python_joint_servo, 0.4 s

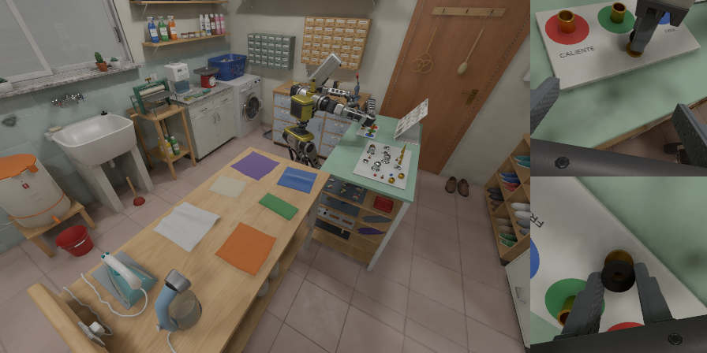R joints 67 51 -63 93 -104 99 -134, 477 -280 903, 0 0 -100, 15 99 0, 31. L joints 83 5 -91 56 -50 55 116, 519 -142 952, -11 -77 -63, -99 14 0, 110. Torso joints 391. Base. Camera -1332 -1322 1797, 44 64 -63, 83 -56 1
right.servo_j([1.161, 0.882, -1.104, 1.626, -1.822, 1.723, -2.332])
right.gripper.move(0.031)
left.servo_j([1.456, 0.087, -1.589, 0.971, -0.873, 0.953, 2.023])
left.gripper.move(0.110)
torso.move(0.391)
base.move(0.000, 0.000, 0.000)

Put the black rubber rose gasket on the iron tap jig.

right.servo_j([1.145, 0.881, -1.111, 1.621, -1.832, 1.703, -2.335])
right.gripper.move(0.026)
